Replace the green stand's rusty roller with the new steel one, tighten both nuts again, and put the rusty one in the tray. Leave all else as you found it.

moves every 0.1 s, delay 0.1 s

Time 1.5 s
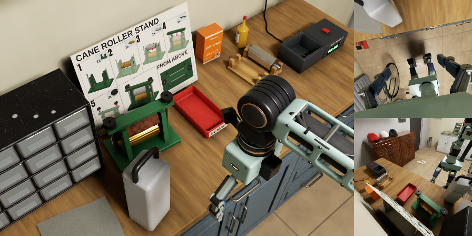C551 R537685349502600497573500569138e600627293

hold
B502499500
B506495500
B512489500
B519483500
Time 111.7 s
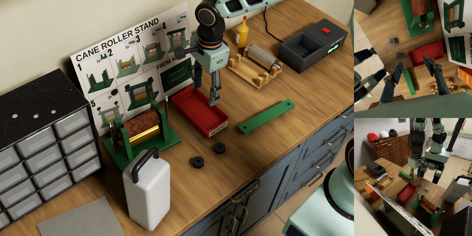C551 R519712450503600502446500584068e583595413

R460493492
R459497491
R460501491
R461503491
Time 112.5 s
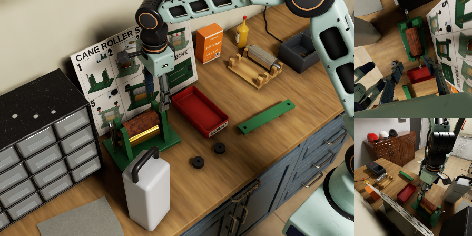C551 R486712443503600501446501584068e560609415

R475515494
R488521498
R497520501
R500515501
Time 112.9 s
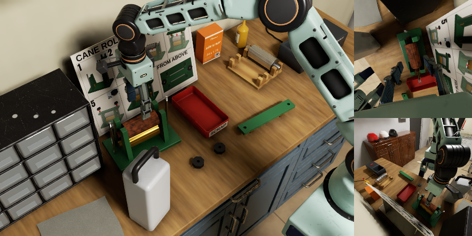C551 R477719440503600501446501584068e553615415

R500508500
R501503500
hold
hold
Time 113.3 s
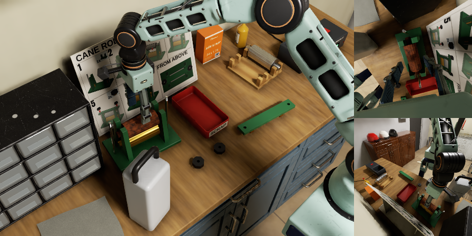C551 R478722441503600502446500584068e553616416

hold
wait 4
R500505500
R500511500
R500518500
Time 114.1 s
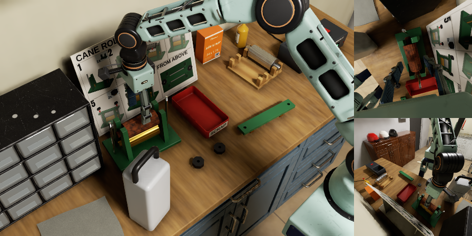C551 R477725441503600502446500584068e553617416

R500521500
R500523500
R501523501
R501519501
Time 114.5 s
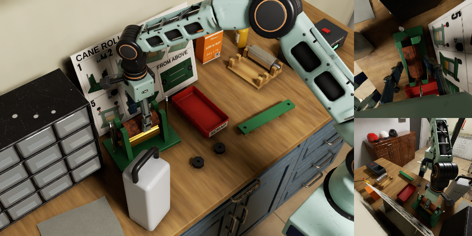C551 R478734441503600502446500584068e550621418

R500513500
R499507500
hold
R500500500
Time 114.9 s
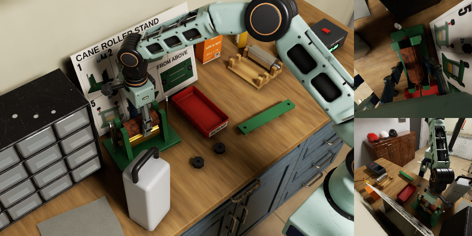C551 R477738441503600502446500584068e549623418

hold
R500500500500500500460
R500500500500500500460
R500500500500500500460
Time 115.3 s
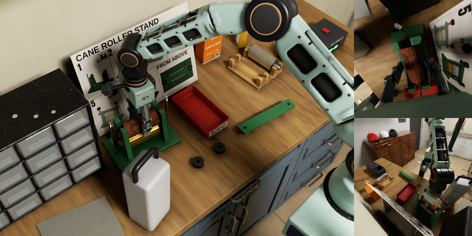C551 R478738441503600502446500584055e549623418

R500500500500500500460
R500500500500500500490
R500500500500500500490
R500500500500500500490
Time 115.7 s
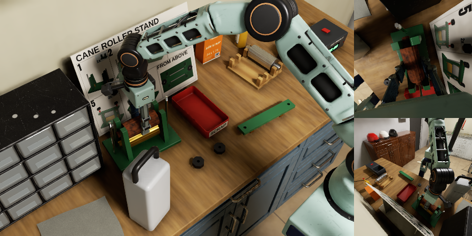C551 R478738441503600501446500584048e549623418

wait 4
R500497500
R500494500
R500489500
R499484500
R499481500
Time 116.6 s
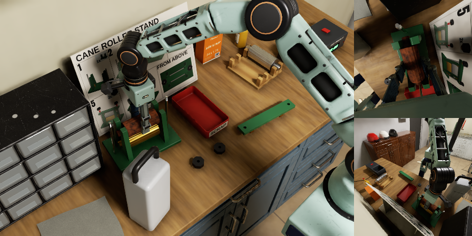C551 R477734441503600501446500584048e550621418

R500478500
R501476500
R500477501
R501482500
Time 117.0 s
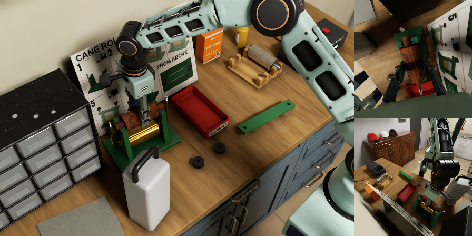C551 R478727441503600501446500584048e552618416

R500485500
R500488500
R500491500
hold
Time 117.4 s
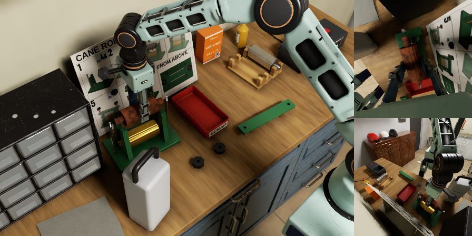C551 R477722441503600501446500584048e553616416

R501496499
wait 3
R500497500
hold
hold
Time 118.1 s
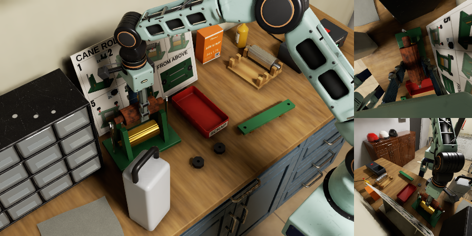C551 R477722441503600501446500584048e553616416

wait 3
R500492500
R500487501500501500500
R500482501500502500500e504496500
R502479501500505500500
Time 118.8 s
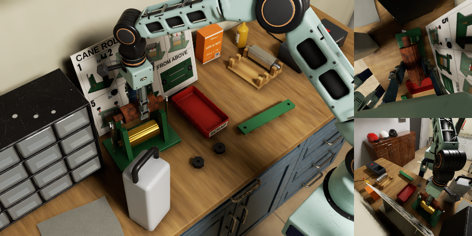C551 R477718441503600501447501585048e554615415

R507476504500510500500
R514478508500515500500
R521485513500517500500
R526493515500518500500
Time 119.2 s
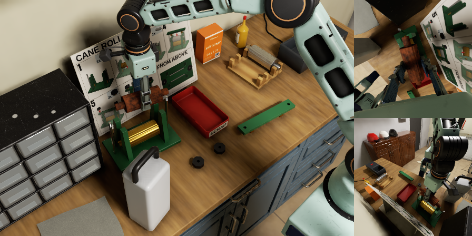C551 R483711444503600501465500594048e559609414

R527498515500518500500
R527498515500517499500
R526498515500517499500
R526498516500517500500
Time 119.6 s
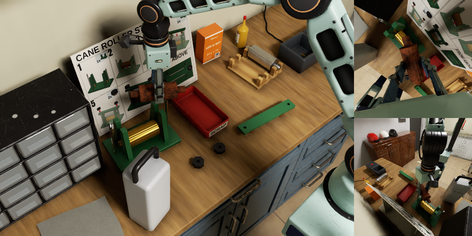C551 R494711450504600500491500600048e565605414

R526498516500517500500
R526497516500517500500
R526497515500517500500
R526497516500517499500
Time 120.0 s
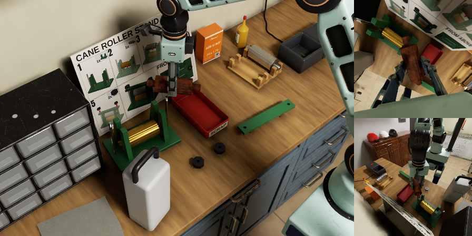C551 R507711457503600499520501598048e571601414

R526497516500518499500
R526497515500517499500
R526498515501517500500
R525501515501517500500
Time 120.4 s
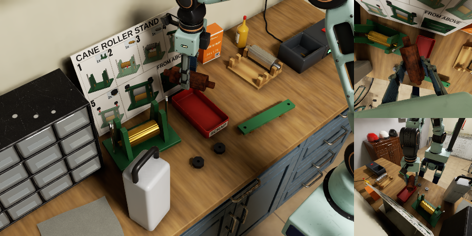C551 R517712463503600498543500591048e575599414

R522508514500517500500
R518514513500518500500
R512521506500518499500
R505526501500517500500
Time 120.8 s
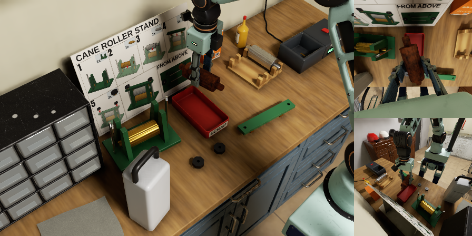C551 R524719468502600498565500576048e576601416

R501528498500516500500
R501528499500514500500
R501527499500509500500e493512510
R502525500
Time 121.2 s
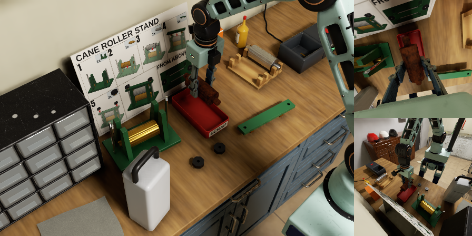C551 R524734467502600497579500561048e571606420

R501522501
R501518500
R500513500
R500507500
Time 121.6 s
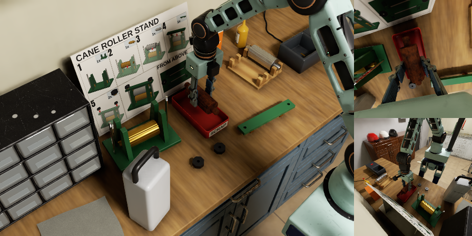C551 R524742467502600497579500561048e569610424

R500502500
hold
R500497499
hold
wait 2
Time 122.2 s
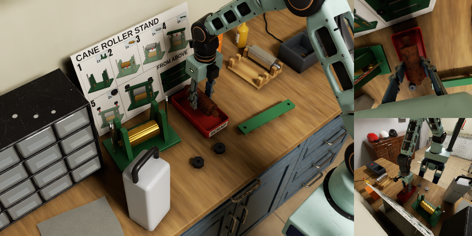C551 R524743467502600497579500561048e569611424

hold
R500496499
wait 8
R500501500
R500505501
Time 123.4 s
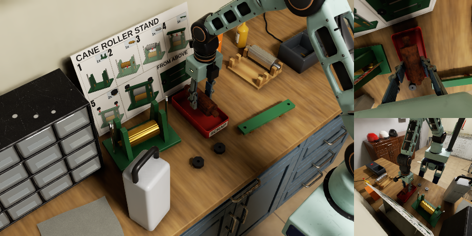C551 R524743467502600497579500561048e569611424

R500510501
R500513500
R500516499
R500515499
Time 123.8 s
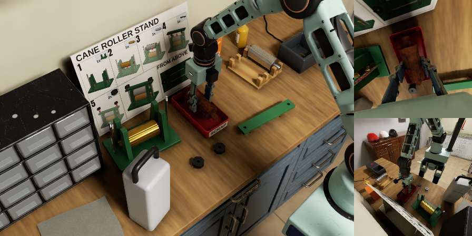C551 R524749467502600497579500561048e567615426

R501511499
R500507500
R500504500
R500503500
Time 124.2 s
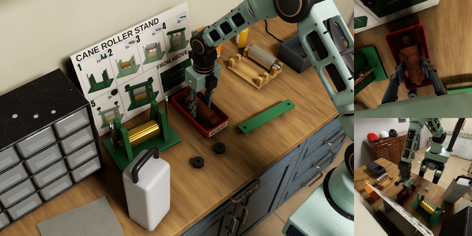C551 R524755467502600497579500561048e565618428

R500501500
R500501500
hold
hold
R500503500500500500514
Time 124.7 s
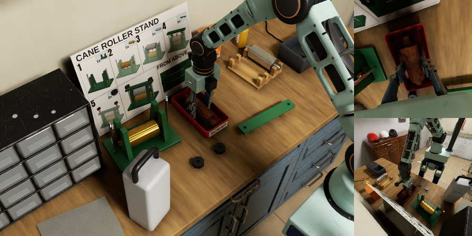C551 R524755467502600497579500561048e565619428

R500502500500500500507
R500500500
hold
hold
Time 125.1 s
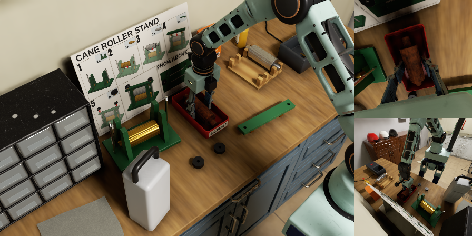C551 R524755467502600497579500561055e565619428

hold
R500499500
hold
R500496500
R500492500
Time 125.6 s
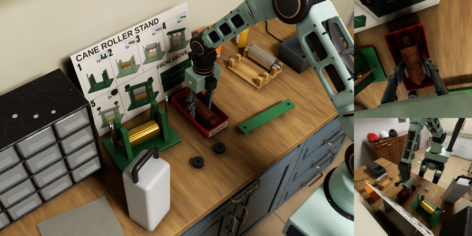C551 R524755467502600497579500561055e565618428

R500486500
R501483499
R501481499
R500482500
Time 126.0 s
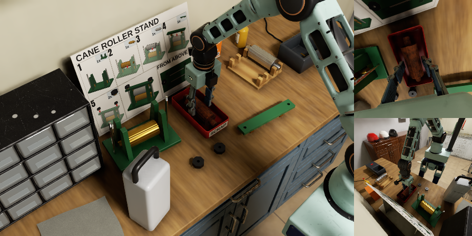C551 R524748467502600497579500561055e567614425

R500485500500500500500
R500490501
R500495500
hold
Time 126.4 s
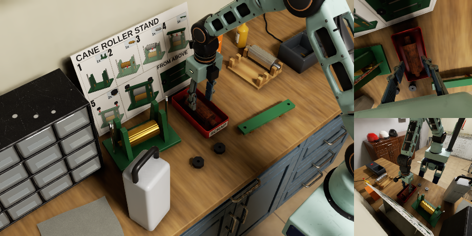C551 R524743467502600497579500561055e569611424

hold
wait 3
R500501501
hold
hold
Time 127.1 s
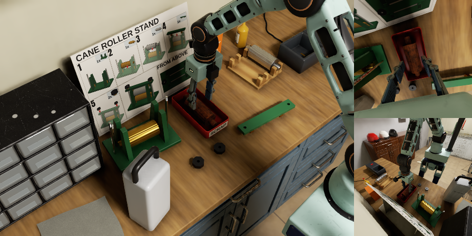C551 R524743467502600497579500561055e568611424

hold
R501494501500500500512
R503488502
R505481504500499500500
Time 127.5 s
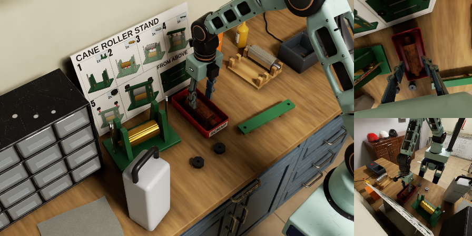C551 R525741468502600497579500561063e569610423

R508477508
R514476515500499500500
R522481521
R527489527500499500500
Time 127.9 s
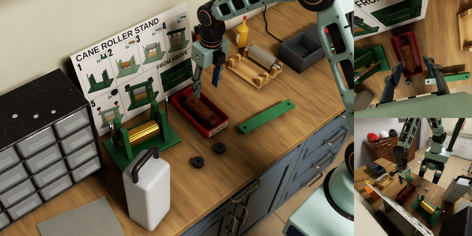C551 R531731474502600498578500562067e575606423

R530496529
R531500531500499500500
R531501531500499500500
R531501530500499500500
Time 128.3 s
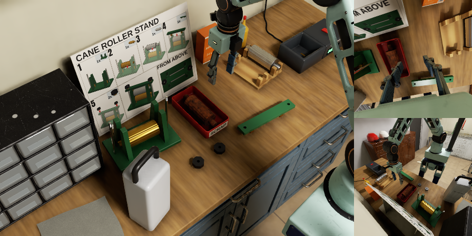C551 R544730487502600497577501564067e582608428

R530501529500499500500e517510514
R529500529500499500500e517511514
R530499529500499500500e516511513
R530499531501498500500e514512513
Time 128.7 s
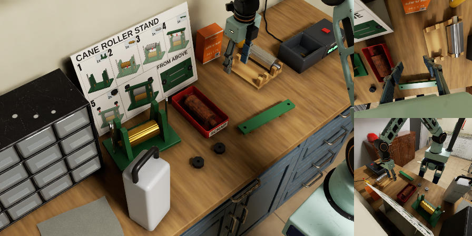C551 R557730499501600497576501565067e589613434

R530500532e513515513
R529500531501499499500e513517514
R531500531e513518514
R531501530500499500500
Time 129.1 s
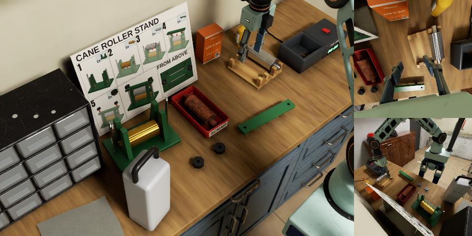C551 R572730515502600497575500566067e595621440

R531502529
R530501529501499500500
R527501527501499500500
R518510518
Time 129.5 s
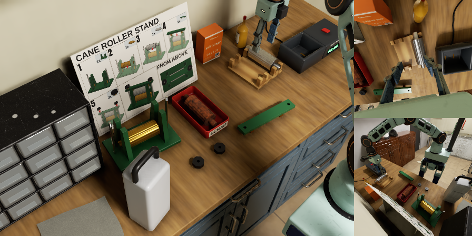C551 R583730525502600497574501568067e600631446

R510520510500499500500
R503521505
R500516502501499499500
R499509500
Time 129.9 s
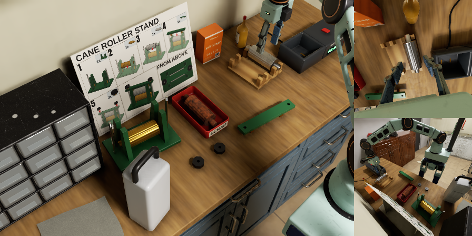C551 R586738528502600497573501568067e601638449

hold
hold
hold
hold
hold
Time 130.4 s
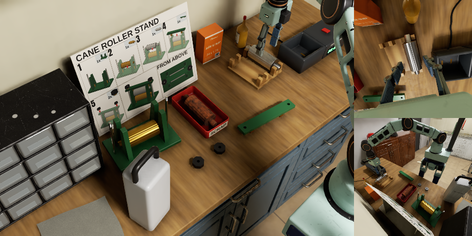C551 R586739528502600497573500569067e601638449

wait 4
R499504502
R498509503
R497515503
R497518503
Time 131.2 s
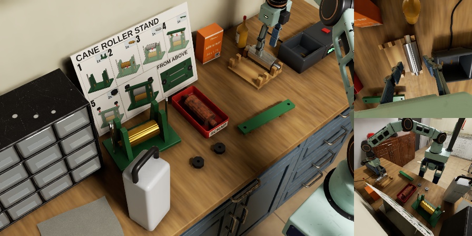C551 R585743529502600497573500569067e600642450

R498520502
R500520501
R500515501
R499511500
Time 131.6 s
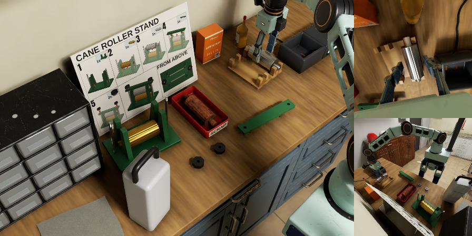C551 R585750530502600497573500569067e599647451

R499506500
hold
hold
hold
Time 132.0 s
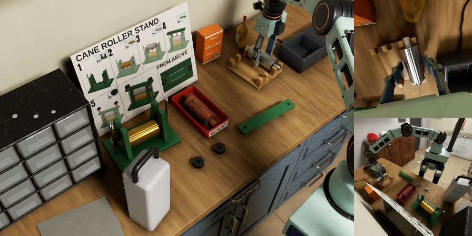C551 R584752530502600497573500569067e599648451

R500500500500500500460
R500500500500500500460
R500500500500500500460
R500500500500500500460
R500500500500500500460
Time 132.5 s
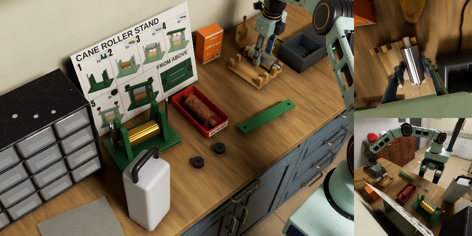C551 R584752530502600498573500569048e599648451

R500500500500500500490
R500500500500500500490
R500500500500500500490
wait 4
R500498500
R500496500
R501493500
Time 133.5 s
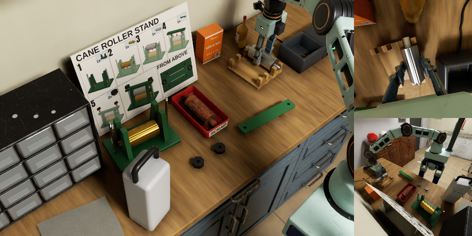C551 R584752530502600498573500569048e599648451

R501488500
R500480501
R500474500
R500465499
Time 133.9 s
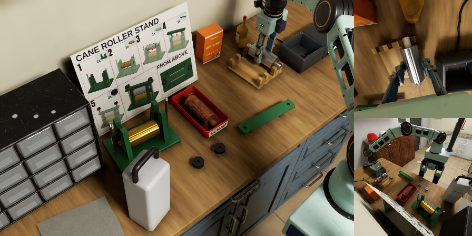C551 R585746530502600498573500569048e599644450

R499461497
R494462493
R487468486
R481473481500497500500
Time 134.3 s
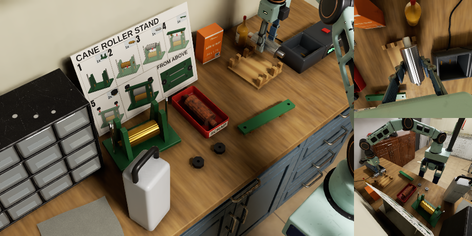C551 R583733528502600498573500569048e599633447

R478479478500493500500
R476483477499490500500
R475484477499489500500
R475484477500489500500
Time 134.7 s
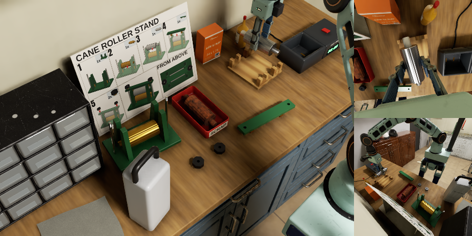C551 R573725519502600498565500576048e596621441

R476484476500489500500
R477484475499489500500
R476485475499489500500
R476484476500488500500e498485488
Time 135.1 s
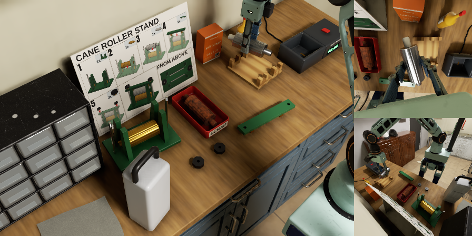C551 R562719507503600498549500587048e593613435

R477484476500489500500e498486488
R478484476499489501500e496486488
R476485475499489501500e495486488
R476486475500489500500
